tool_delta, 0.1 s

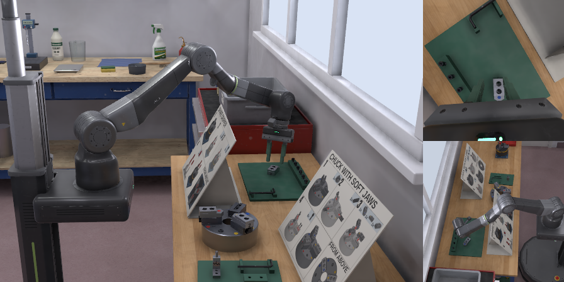R 250 726 1844, -10 97 -22, -92 -1 39, 42. Base. Camera 805, 0 33 94, 100 -1 0

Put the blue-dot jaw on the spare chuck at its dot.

R467513504500500503500 B500500500
